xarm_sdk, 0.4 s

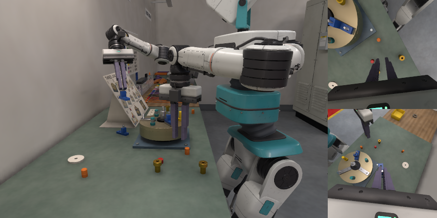R 553 -49 1060, -11 53 -84, 98 21 0, 7. L 364 192 925, 0 -1 -100, -80 61 0, 21. Base. Camera 509 881 1192, -13 -96 -24, -99 14 -1
right.set_servo_cartesian([552.5, -48.5, 1059.6, 179.8, -32.7, 102.3])
right.set_gripper_position(45)
left.set_servo_cartesian([363.8, 191.6, 925.0, -179.7, -0.2, -127.3])
left.set_gripper_position(139)
base.move(0.0, 0.0, 0.0)

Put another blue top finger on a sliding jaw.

right.set_servo_cartesian([469.2, -48.4, 1055.6, 179.8, -32.8, 140.2])
right.set_gripper_position(3)
left.set_servo_cartesian([318.4, 250.5, 896.7, -179.9, -0.2, -113.7])
